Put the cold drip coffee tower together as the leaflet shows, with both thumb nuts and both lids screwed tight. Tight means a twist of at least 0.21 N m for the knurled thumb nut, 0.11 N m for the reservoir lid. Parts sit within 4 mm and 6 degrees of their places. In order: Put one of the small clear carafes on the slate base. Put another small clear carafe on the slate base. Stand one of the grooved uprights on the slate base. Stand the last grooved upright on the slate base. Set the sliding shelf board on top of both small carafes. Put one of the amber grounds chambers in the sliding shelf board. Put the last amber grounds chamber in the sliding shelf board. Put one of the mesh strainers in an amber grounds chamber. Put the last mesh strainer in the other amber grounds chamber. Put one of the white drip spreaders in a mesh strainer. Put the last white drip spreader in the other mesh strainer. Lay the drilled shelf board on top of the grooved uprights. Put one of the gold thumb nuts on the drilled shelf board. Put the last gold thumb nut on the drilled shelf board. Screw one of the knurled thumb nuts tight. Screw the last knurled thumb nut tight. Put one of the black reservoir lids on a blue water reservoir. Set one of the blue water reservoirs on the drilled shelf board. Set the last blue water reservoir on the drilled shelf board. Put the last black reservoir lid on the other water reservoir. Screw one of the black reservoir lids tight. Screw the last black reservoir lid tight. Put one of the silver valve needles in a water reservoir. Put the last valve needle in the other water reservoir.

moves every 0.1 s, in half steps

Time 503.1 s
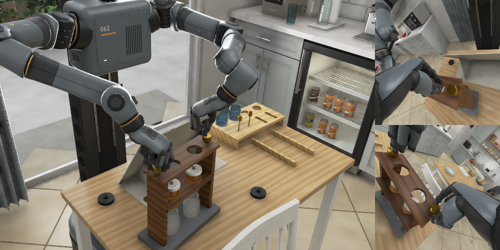C531 R483658459499600500596501471013t516526623i525566624m506545564r486543556e376581482 L516652497501600500600499505000t513465625i525439628m506458582r487459561e540602583

Lt503542501i505450498m500444550r500501505
Lt504539496m500444532r500501505
hold
Lt501514497i501492498m500483500
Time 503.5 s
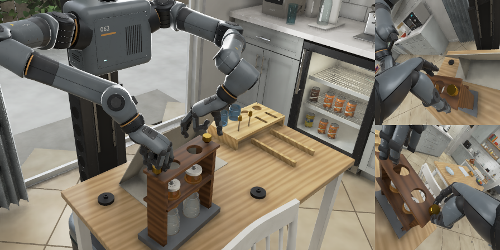C531 R483658459499600500596501471013t516526623i525566624m506545564r486543556e376581482 L516652497501600500600499505094t517509623i529396624m506401625r487460567e540602583

Lm500490500
Lm500494500
Lt500494502i500502501m500501500
L501500502500498500500t500489502i499511502m500508500
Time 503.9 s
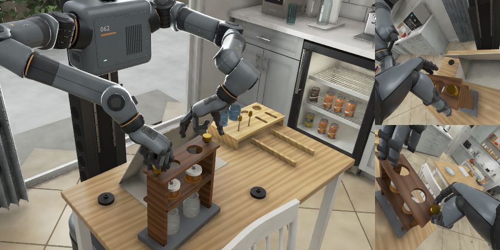C531 R483658459499600500596501471013t516526623i525566624m506545564r486543556e376581482 L516652497501600500600499505096t517510623i529395624m506395625r487460567e540602583

L501500502500494500500t500489501i498516501m500512500
L503502503500490500500t500488500m500512500
L503502503500484500500t500490500i499509499m500512500
L504502505500478500500t500489500i499510500m500512500e515496524
